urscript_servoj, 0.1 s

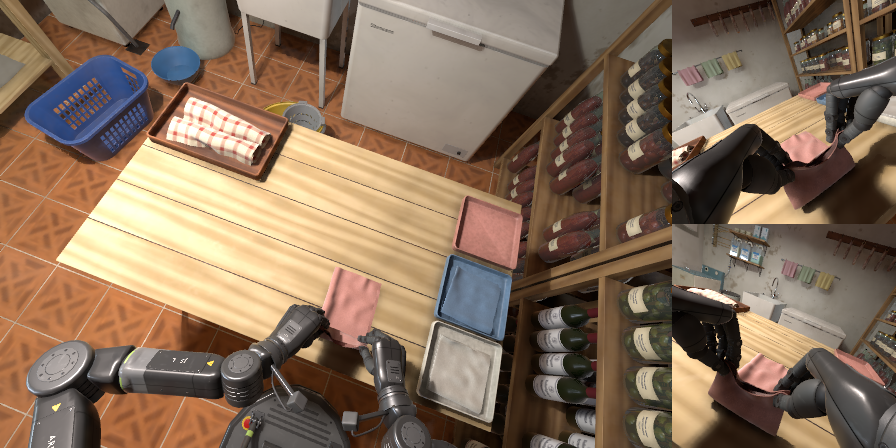R joints 73 44 -94 125 13 -59 99, 453 -37 83, 26 38 -89, 94 12 32, 0, tips 15 37 126, 21 50 126, 4 48 126, -12 47 122, -27 49 109. L joints 52 47 -69 127 18 -59 78, 449 64 83, 25 -37 -89, -94 15 -32, 0, tips 15 -39 126, 21 -54 126, 4 -50 127, -13 -47 122, -27 -49 109. Torso joints 330. Base. Camera 377 81 858, 39 5 -92, 35 -93 9
servoj([1.2744, 0.7597, -1.6350, 2.1890, 0.2253, -1.0357, 1.7359]) # right
rq_move(255) # right
set_thumb([0.015, 0.037, 0.126]) # right
set_index([0.021, 0.050, 0.126]) # right
set_middle([0.004, 0.048, 0.126]) # right
set_ring([-0.012, 0.047, 0.122]) # right
set_little([-0.027, 0.049, 0.109]) # right
servoj([0.9112, 0.8173, -1.2121, 2.2181, 0.3097, -1.0356, 1.3696]) # left
rq_move(255) # left
set_thumb([0.015, -0.039, 0.126]) # left
set_index([0.021, -0.054, 0.126]) # left
set_middle([0.004, -0.050, 0.127]) # left
set_ring([-0.013, -0.047, 0.122]) # left
set_little([-0.027, -0.049, 0.109]) # left
set_torso([0.330])
set_base([0.000, 0.000, 0.0000])

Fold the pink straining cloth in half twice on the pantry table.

servoj([1.3670, 0.7374, -1.6302, 2.0859, 0.5021, -0.9668, 1.6478]) # right
rq_move(254) # right
set_thumb([0.017, 0.057, 0.119]) # right
set_index([0.020, 0.041, 0.122]) # right
set_middle([0.004, 0.042, 0.123]) # right
set_little([-0.027, 0.050, 0.109]) # right
servoj([1.0313, 0.7862, -1.2251, 2.1149, 0.5623, -1.0530, 1.3147]) # left
rq_move(253) # left
set_thumb([0.016, -0.058, 0.118]) # left
set_index([0.020, -0.044, 0.122]) # left
set_middle([0.005, -0.042, 0.123]) # left
set_torso([0.329])
set_base([0.000, 0.000, 0.0001])
